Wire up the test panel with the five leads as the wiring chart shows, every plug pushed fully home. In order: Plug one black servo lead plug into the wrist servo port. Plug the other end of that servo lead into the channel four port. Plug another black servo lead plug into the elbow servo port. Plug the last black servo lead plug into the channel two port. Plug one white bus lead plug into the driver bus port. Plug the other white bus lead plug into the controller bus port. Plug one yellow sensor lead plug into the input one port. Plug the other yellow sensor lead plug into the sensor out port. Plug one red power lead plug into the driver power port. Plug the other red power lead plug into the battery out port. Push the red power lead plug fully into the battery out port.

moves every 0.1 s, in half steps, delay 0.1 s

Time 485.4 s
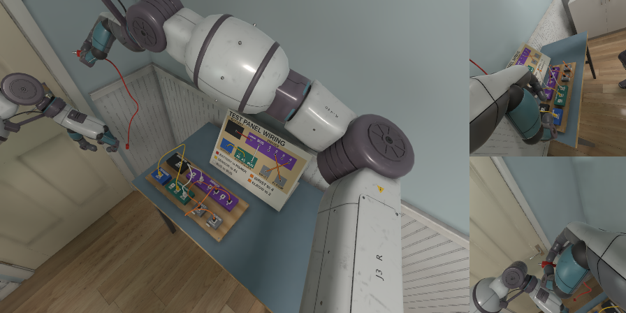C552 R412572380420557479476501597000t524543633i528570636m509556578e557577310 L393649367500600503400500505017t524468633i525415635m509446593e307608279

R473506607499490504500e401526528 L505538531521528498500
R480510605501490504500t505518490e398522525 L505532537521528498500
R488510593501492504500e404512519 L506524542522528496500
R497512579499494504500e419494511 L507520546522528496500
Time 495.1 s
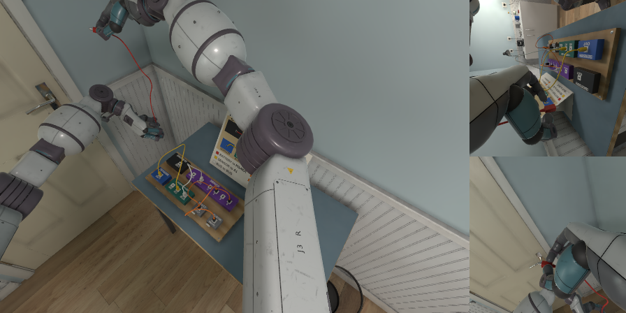C552 R406575416422553468463501593000t526542633i527569636m509556578e521579318 L424677422568558546449492586016t524468633i526416635m509446593e355635314

L499500504t501495498i501505498m500500498
L497500503t500499500i500501500m499500500
Li500501500m500500501
Lt501495498i501506498m500500498
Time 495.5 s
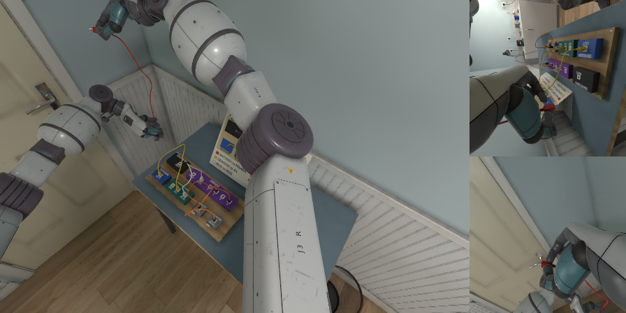C552 R406575416422553468463501593000t526542633i527569636m509556578e521579318 L424677422568557546449492586011t524464632i526420634m508446592e355635314

Lt500501500i500501500m501500500
Lt500498500i500503501
Lt499498502i500503502m500500502
Lt500497501
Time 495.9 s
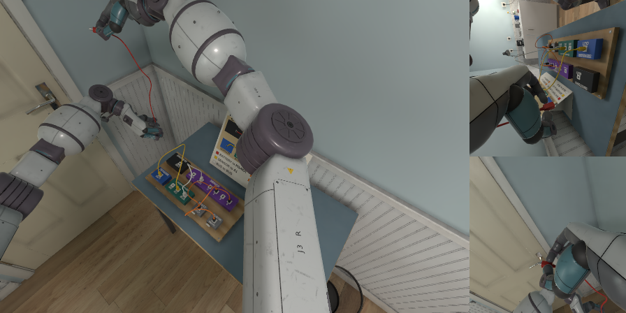C552 R406575416422553468463501593000t526542633i527569636m509556578e521579318 L424677422568557546449492586010t524464633i526422635m509446592e355635314

Lt500497500i501505500
Lt500496500i501505500
Lt500496500i501505500
Lt500499500i500505500
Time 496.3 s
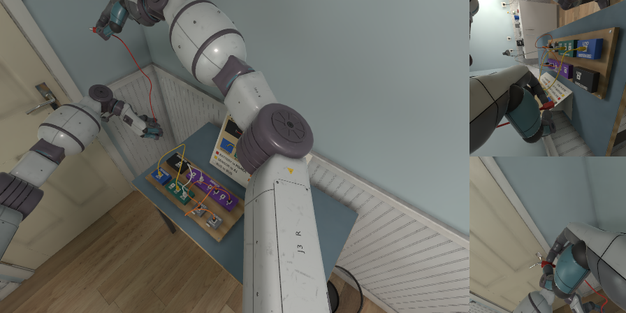C552 R406575416422553468463501593000t526542633i527569636m509556578e521579318 L424677422568557546449492586003t524460633i527427636m509446593e355635314

Lt501494497i501507497m500500498
Lt502486493i503514492m500501496
Lt503479489i504518488
Lm500500496
